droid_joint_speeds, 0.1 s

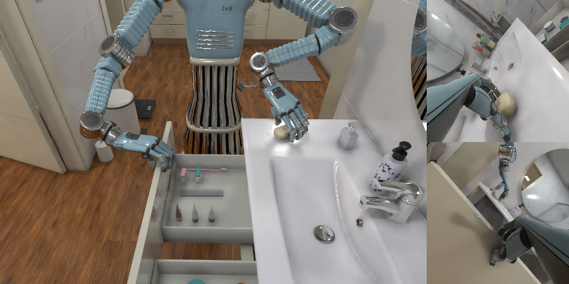R joints 47 39 -42 36 128 -73 -120, 561 -176 760, 21 20 -96, 0 98 20, 21, tips 16 70 127, 25 107 127, 6 108 127, -11 110 123, -28 113 106. L joints 56 61 -87 128 15 -101 107, 440 249 824, -11 23 -97, -90 -43 0, 81, tips 16 -40 127, 25 -138 127, 6 -138 127, -11 -139 122, -28 -142 107. Torso joints 395. Camera 1203 6 1404, -77 -1 -64, -1 100 1

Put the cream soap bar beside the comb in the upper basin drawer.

[0.00, 0.00, 0.00, 0.00, 0.00, 0.00, 0.00, 0.95, 0.000, 0.000, 0.000, 0.000, 0.000, 0.000, 0.000, 0.000, 0.000, 0.000, 0.000, 0.000, 0.000, 0.000, 0.000, 0.00, 0.00, 0.00, 0.00, 0.00, 0.00, 0.00, 0.30, 0.001, -0.070, 0.002, 0.000, 0.057, 0.000, 0.000, 0.061, 0.000, 0.000, 0.063, -0.001, 0.000, 0.060, 0.003, 0.000]
